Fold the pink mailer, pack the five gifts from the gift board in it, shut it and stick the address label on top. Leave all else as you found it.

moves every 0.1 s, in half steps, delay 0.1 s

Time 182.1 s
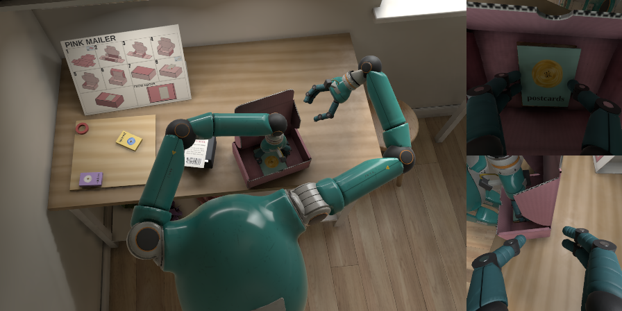C564 R561827453433572481472500596058t500462645i512537647m488537647e620811397 L525862424500600500406500465075t500547645i512455646m488455646e454790409

Lt500512500
L497508500t500511500
Lt500506500
hold
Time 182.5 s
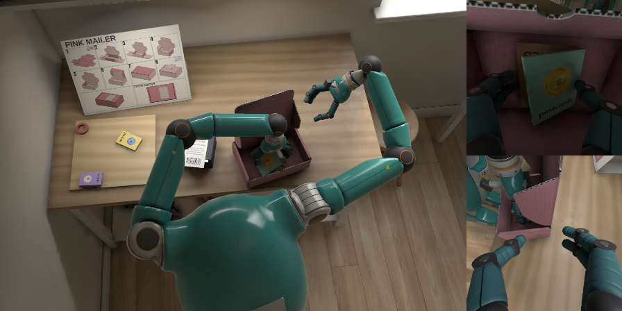C564 R561827453433572481472500596058t500462645i512537647m488537647e619811397 L525863424500600500406500465100t500560645i512443646m488443647e453791409

hold
Lt500500499
L499492501t500499499
L499454499t500498500
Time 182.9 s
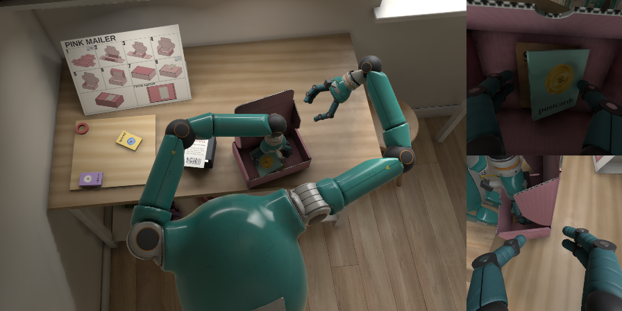C564 R561827453433572481472500596058t500462645i512537647m488537647e620811397 L525863424500600500406500465102t500562645i512443646m488443646e453791409

L498416494t500498500
L486408475t500498501e478442493
L467420454500498500500t500498501e458442495
L440452444500496500500e433458500
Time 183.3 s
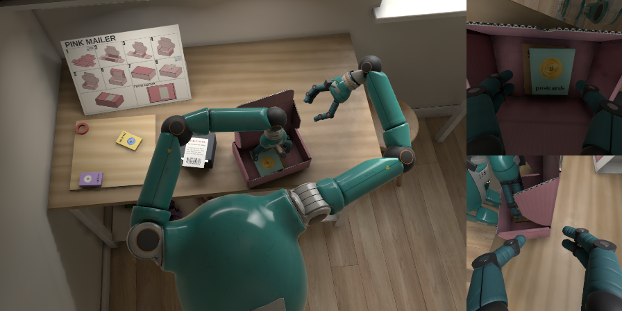C564 R561827453433572481472500596058t500462645i512537647m488537647e620811397 L523846420501600500406501465100t500560645i512443646m488443646e447779408

L417482445499494501500e413472502
L407494449499494501500e409482500
L404500449499494501500e405486496
L402502453497494500500e407488489
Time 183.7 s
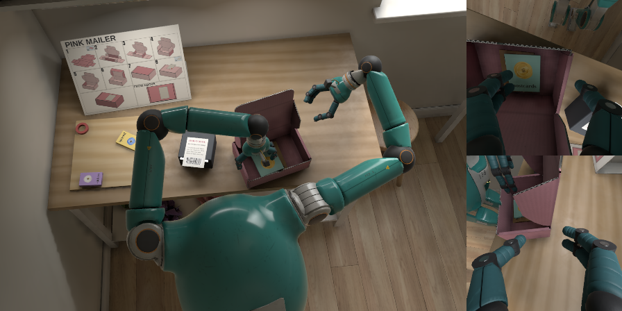C564 R561827453433572481472500596058t500462645i512537647m488537647e620811397 L505841408501600501408501461099t500559646i512443646m488443646e428774408

L400502460497492500500
L397504477499488501500
L397506495499486501500t500497500i500503500m500503500
L397508517499482501500
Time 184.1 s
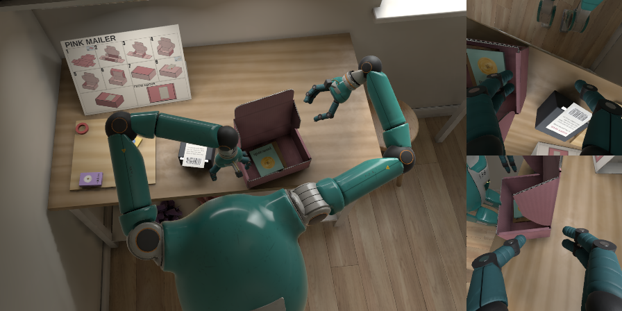C564 R561827453433572481472500596058t500462645i512537647m488537647e620811397 L480842402501600501412501453098t500558646i512443646m488443646e405774403

L399508534499480501500i500504500m500504500e405512459
L400508544499480501500e411512454
L401506545500480500500t500495501i500505501m500505501e421512450
L402506547501480501500t500497500i500503500m500503500e428512449
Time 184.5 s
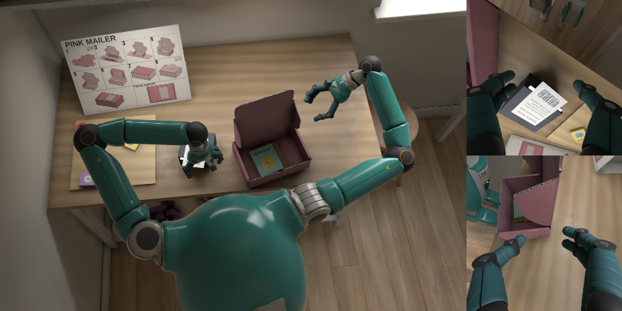C564 R561827453433572481472500596058t500462645i512537647m488537647e620811397 L461843409501600500419501442092t500556646i512447646m488447646e385777393

L404506548501480501500t500497500i500503500m500504500e441512451
L405506550500478500500t500498499i500502500m500502500e448514453
L403506551500478500500t500497500i500503500m500503500e455512455
L405508550501480501500t500497500
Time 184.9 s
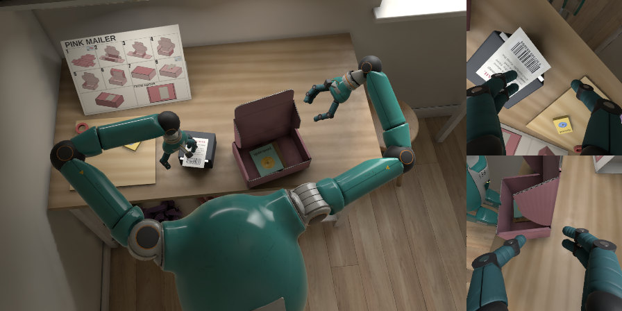C564 R561827453433572481472500596058t500462645i512537647m488537647e620811397 L439845419501600501429501430084t500552646i512450647m488451647e372780382

L405506550501480501500t500499500i500501500
L406506548500480500500t500496500i500504500m500504500
L406506548500480500500i500504500m500504500
L404506548501478501500t500496500i500504500
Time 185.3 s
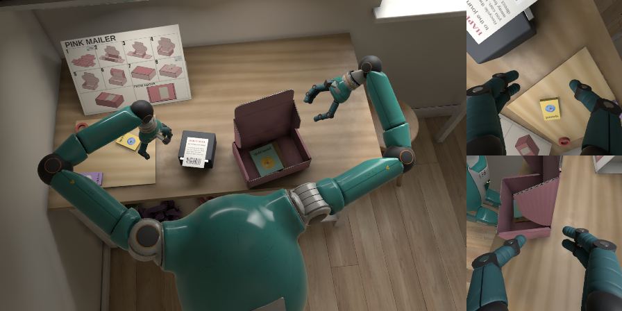C564 R561827453433572481472500596058t500462645i512537647m488537647e620811397 L416846432502600501442502418076t500548646i512454647m488455647e366783375

L405506547501478501500t500497500i500504500m500504500e490504485
L406506548501480501500
L412506546501482501500t500497500m500502500
L446506527501488501500t500500499i500502500m500501500
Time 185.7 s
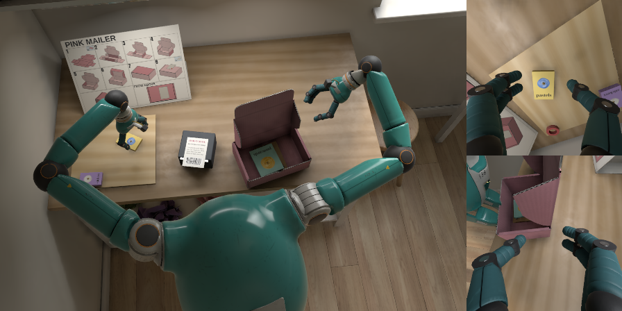C564 R561827453433572481472500596058t500462645i512537647m488537647e620811397 L398847441501600501454502411070t500545646i512457647m488458647e365785373

L484502509t500496500i500505500m500505500
Lt500499500i500501500m500501500
L503498500i500499500m500499500
L500500500500500500500m500498500
